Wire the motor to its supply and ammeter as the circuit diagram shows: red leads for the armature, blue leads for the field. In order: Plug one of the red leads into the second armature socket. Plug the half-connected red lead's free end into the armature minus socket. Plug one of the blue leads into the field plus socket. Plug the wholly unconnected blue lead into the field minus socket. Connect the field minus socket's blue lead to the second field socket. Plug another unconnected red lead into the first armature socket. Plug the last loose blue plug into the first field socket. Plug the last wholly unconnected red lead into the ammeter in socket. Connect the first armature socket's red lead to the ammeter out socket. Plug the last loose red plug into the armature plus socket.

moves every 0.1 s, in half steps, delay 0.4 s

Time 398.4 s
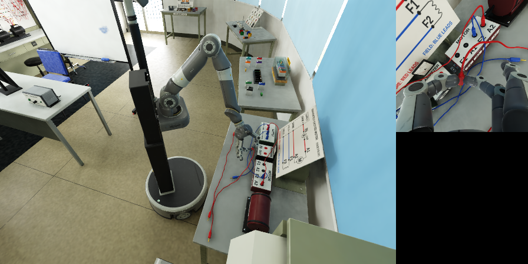C545 R583738439547574452412531463006t500483657i530595677m500512660r470595677e516597497

R523506460461510505500
R522510462462512503500
R521520459464512499500
R522532457467512499500
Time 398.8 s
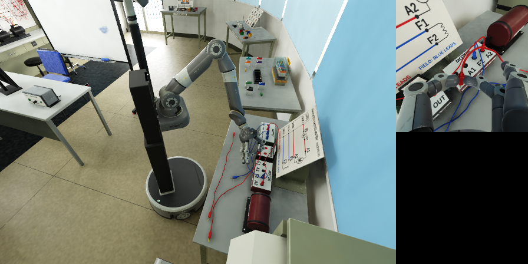C545 R588736428544561434412515455006t500483657i530595677m500512660r470595677e525609512

R517540464480510499500
R510540472492504498500
R505526482
R501512494500500500500t500512494m500480488r500499500
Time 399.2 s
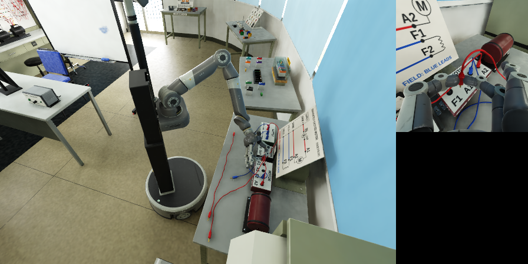C545 R593738418537541417408501460006t500483657i530595677m500512660r470595677e534631526

Rt500511494m500481489
R499500497t500508496i500498500m500485492r500498501
Rt500506497m500489494
Rr500499500
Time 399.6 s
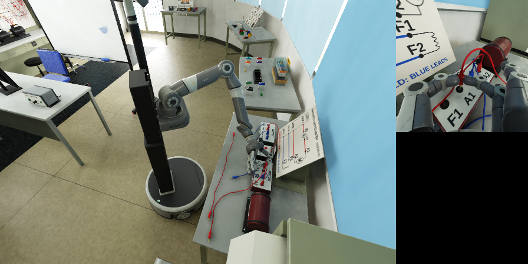C545 R596745412534533412407498464006t500483657i530595677m500512660r470595677e540646526

Ri500501500r500501499
hold
hold
R500506500
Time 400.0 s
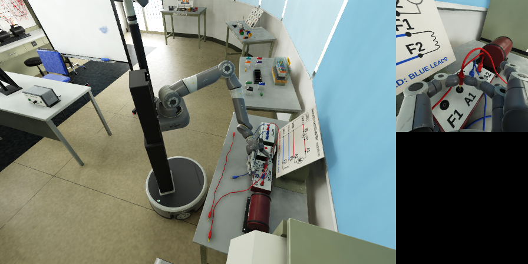C545 R596745411534533412407498464007t500482657i530593677m500512660r470593677e540646526

R500512500
R500512500
R499512502
R499510502
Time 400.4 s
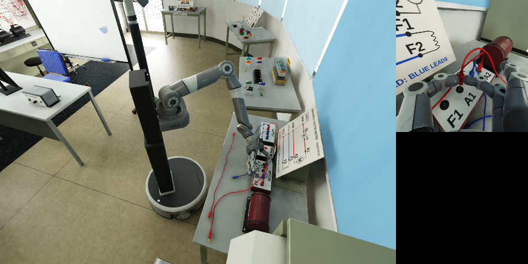C545 R596745412534533412407498464007t500482658i530594677m500512660r470594677e540646526

R500510500
R500510500
R500508500
hold
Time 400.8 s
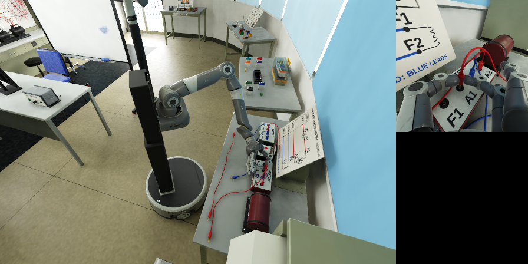C545 R596748412534533412407498464007t500482658i530594677m500512660r470594676e541648526

Rt500507496i500501499m500487493
Rt500509496m500485492r500501500
Rt500510495m500483490
R500504500t500512494m500480488
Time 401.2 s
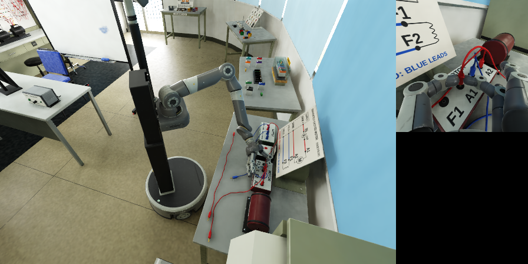C545 R596750412534533412407498464007t500482657i530594677m500512660r470594676e541650525

R499510502t500513493m500478486
R498514499t500514492m500477485
R498518499
R498518499e505512494
R498520499e506512492
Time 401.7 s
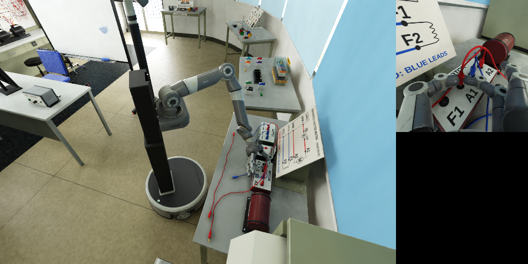C545 R596750412534533412407498464006t500483657i530595676m500512660r470595676e541650525

R498522499
R498518499499500502500
R497518501
hold
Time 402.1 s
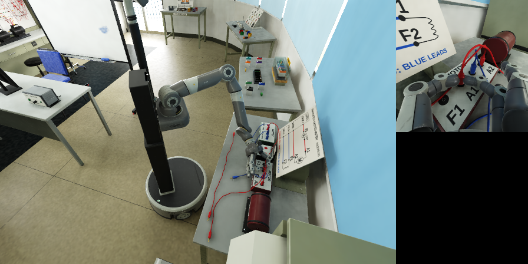C545 R596752412534532412407498464006t500483657i530595676m500512660r470595676e542652525

hold
R497512501
R497506501
R499500502
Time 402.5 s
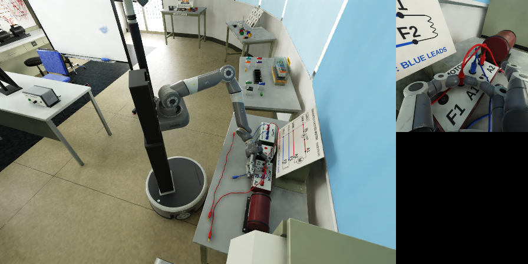C545 R596753412534532411407498464006t500483657i530595676m500512660r470595676e542653524

R500496500
R499496502
hold
hold
Rt500512493i500503499m500480487r500502499
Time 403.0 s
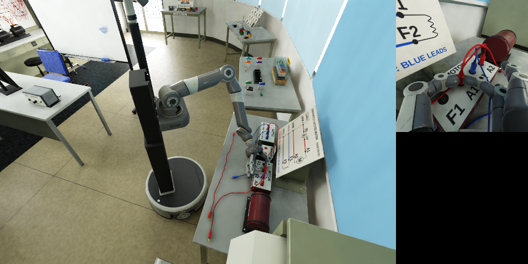C545 R596753412533533412407498464006t500483657i530595676m500512660r470595676e542652525

Rt500504497i500513493m500492494r500514492
Rt500496500i500522487m500506499r500524486
Rt500492501i500521486m500511500r500521486
Rt500492500i500515489m500511500r500515489
Ri500510492r500505496
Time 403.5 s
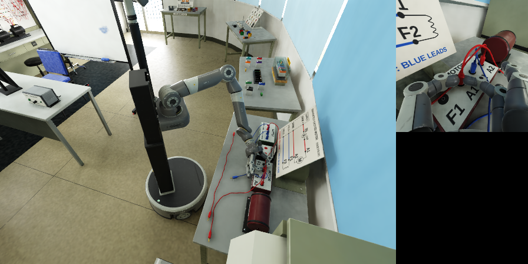C545 R596753412533533412407497464006t500483657i530597675m500512660r470596676e542652525

R500502500t500498500m500502500r500508492
Rr500505496
R498500504
R496498512
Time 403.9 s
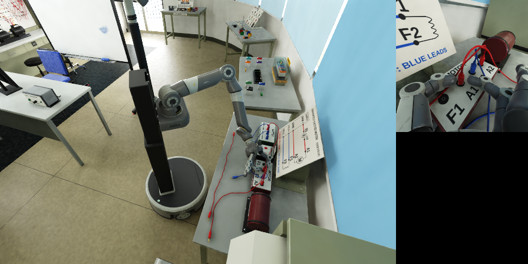C545 R596752412533532411407497464023t500476658i530620661m500522660r470619662e542652525

R493494521
R491488531502500501500
R492488528
hold
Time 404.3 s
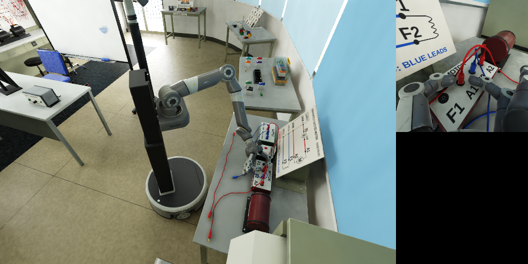C545 R596752413533532412407497464025t500475658i530624657m500523660r470625657e542652525

hold
hold
hold
R501488519513500500500t500499500m500501500
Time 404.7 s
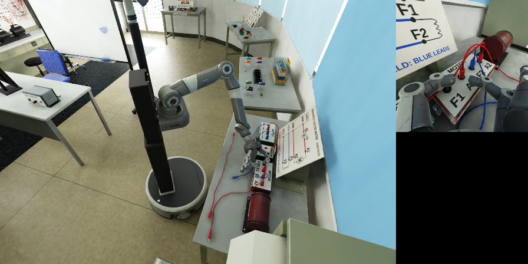C545 R594750418534533412407497464025t500475658i530624657m500523660r470625657e540648529

R504476536527500500500
R506466541535498498500
R511464540539500495500
R514460543538500493500
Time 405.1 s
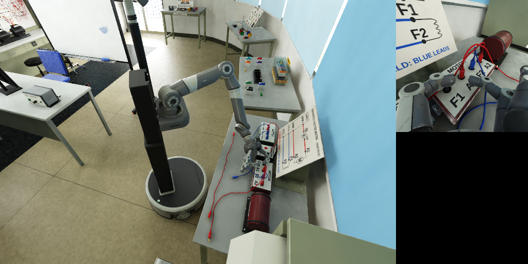C545 R594750419533535412407497464025t500474658i530624657m500523660r470625657e540648529

R517454549537502490500
R520446558534504486500e447412459
R520446562532502487500
R507458542529490497500
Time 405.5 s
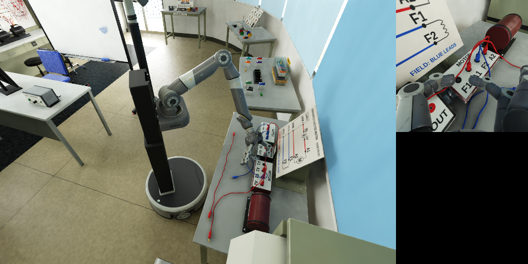C545 R596743428535555424407510464027t500474658i530624657m500524660r470625657e534627523

R493474517524480506500
R482488495524474510500
R478496486525472513500
R472500481523472516500
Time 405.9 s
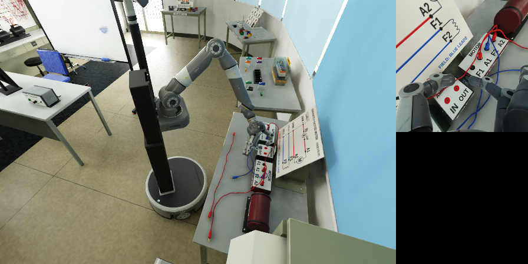C545 R600732441541569440409527469027t500474658i530624657m500524660r470625657e523608515

R468502479520472517500e497496492
R465504477519472519500
R462504469518472518500
R459506463517472520500
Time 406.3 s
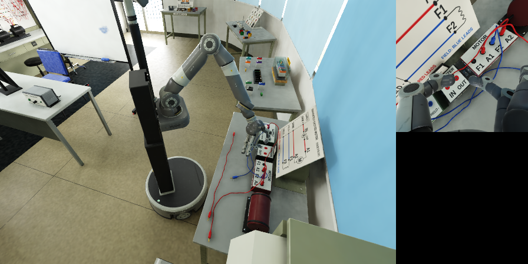C545 R596730441544581461414526457027t500474658i530624657m500524660r470625657e515598504

R460504461516472522500
R460506464513472523500
R459506465510472523500
R458508464510472523500
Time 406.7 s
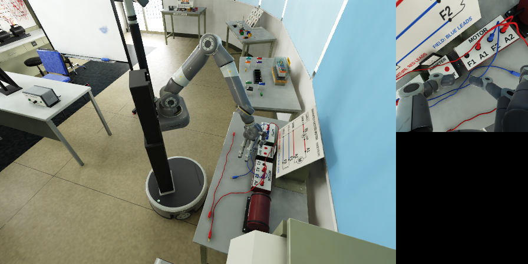C545 R588731436538591481421521442027t500474658i530624657m500524660r470625657e515597500

R459508465510472523500
R462510469508470524500
R464512470505470525500
R462514469503472524500
